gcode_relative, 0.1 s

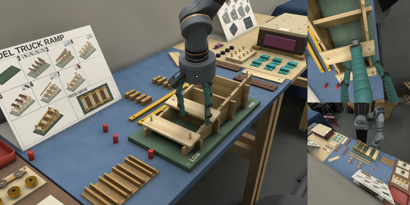R 448 231 69, -7 -18 -98, -98 -16 10, 87. Base. Camera 314 1048 572, 28 -82 -50, -94 -33 0

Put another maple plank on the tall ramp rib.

G91 G1 X-0.2 Y0.6 Z2.8 A0.0 B0.0 C0.0 S87.2
